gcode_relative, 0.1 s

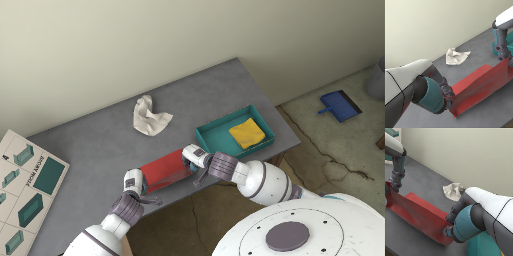R 590 -77 848, 13 15 -98, 99 4 14, 0, tips 20 48 153, 30 63 155, 6 61 155. L 609 119 849, 10 -16 -98, -96 23 -14, 0, tips 20 -49 154, 30 -65 156, 6 -63 153. Base. Camera 112 144 2007, 46 -24 -85, -51 -86 -4

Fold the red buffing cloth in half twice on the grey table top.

T1 G91 G1 X1.0 Y0.0 Z-0.6 A0.0 B0.5 C0.0 S0.0
T2 G91 G1 X1.0 Y-0.3 Z0.0 A0.0 B0.5 C0.0 S0.0
